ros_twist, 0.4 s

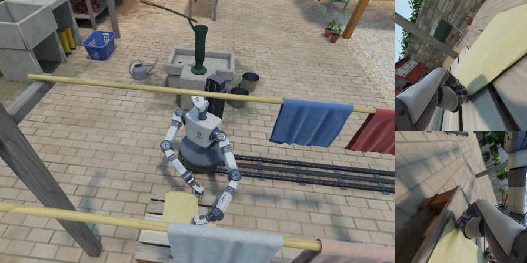R 474 309 275, 33 25 -91, -51 86 5, 0, tips 11 47 121, 21 41 122, 4 53 128, -13 51 121, -29 51 110. L 687 426 277, 39 -11 -91, -49 82 -31, 0, tips 15 -36 122, 21 -46 124, 4 -44 124, -12 -47 121, -28 -49 109. Base. Camera 1311 827 2065, -57 -39 -72, -60 80 4

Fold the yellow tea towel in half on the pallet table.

right_twist: {linear: {x: 0.000, y: 0.000, z: 0.000}, angular: {x: 0.00, y: 0.00, z: 0.00}}
right_gripper: {position: 0.059}
right_thumb: {thumb_x: -0.003, thumb_y: -0.086, thumb_z: 0.007}
right_index: {index_x: -0.002, index_y: 0.085, index_z: 0.005}
right_middle: {middle_x: -0.001, middle_y: 0.071, middle_z: 0.001}
right_ring: {ring_x: 0.000, ring_y: 0.064, ring_z: 0.001}
right_little: {little_x: 0.003, little_y: 0.064, little_z: -0.003}
left_twist: {linear: {x: 0.000, y: 0.000, z: 0.000}, angular: {x: 0.00, y: 0.00, z: 0.00}}
left_gripper: {position: 0.000}
left_thumb: {thumb_x: 0.000, thumb_y: 0.000, thumb_z: 0.000}
left_index: {index_x: 0.000, index_y: 0.000, index_z: 0.000}
left_middle: {middle_x: 0.000, middle_y: 0.000, middle_z: 0.000}
left_ring: {ring_x: 0.000, ring_y: 0.000, ring_z: 0.000}
left_little: {little_x: 0.000, little_y: 0.000, little_z: 0.000}
cmd_vel: {linear: {x: 0.000, y: 0.000}, angular: {z: 0.000}}
